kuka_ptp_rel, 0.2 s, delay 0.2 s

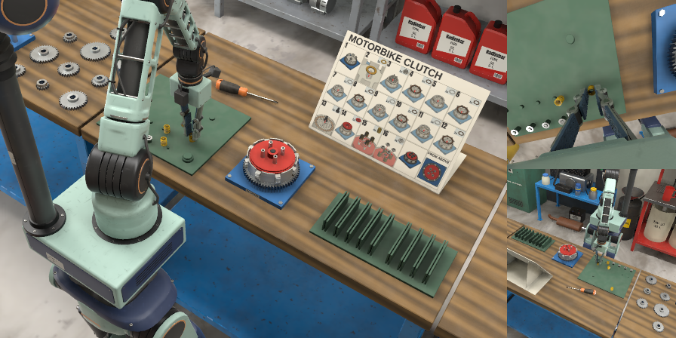R joints -20 32 -1 116 1 32 18, 438 144 933, 0 0 -100, 1 -100 0, 17. Torso joints 431. Base. Camera -550 -662 2113, 59 36 -72, 56 -83 5

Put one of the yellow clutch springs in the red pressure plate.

PTP_REL {A1 3.11, A2 -3.31, A3 -0.31, A4 -0.07, A5 0.05, A6 3.39, A7 -3.42}
GRIP(11.5)
